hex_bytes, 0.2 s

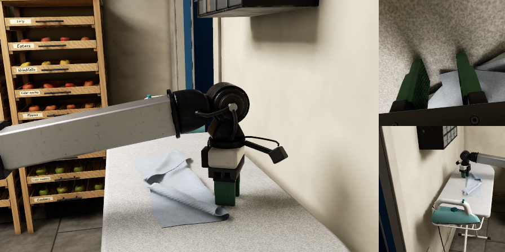R 67 308 691, 0 100 0, -29 0 -96, 35. Camera 1201, -1 23 97, 100 3 0

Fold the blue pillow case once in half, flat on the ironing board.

8008008007F97FE7FEB2A
